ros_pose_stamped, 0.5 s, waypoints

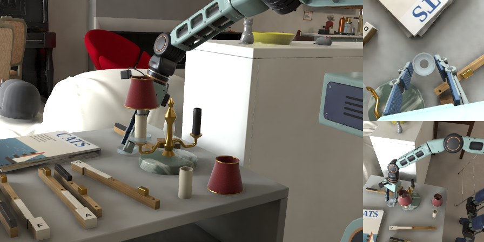R 706 258 35, 9 36 -93, 97 -25 -1, 57. Camera -404 650 384, 87 -43 -23, -43 -90 5
pose: {position: {x: 0.7056, y: 0.2580, z: 0.0354}, orientation: {x: -0.776, y: -0.602, z: -0.148, w: 0.120}}
gripper: {position: 0.0566}

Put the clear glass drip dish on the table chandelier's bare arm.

pose: {position: {x: 0.7046, y: 0.2582, z: 0.0296}, orientation: {x: -0.776, y: -0.602, z: -0.147, w: 0.121}}
gripper: {position: 0.0716}
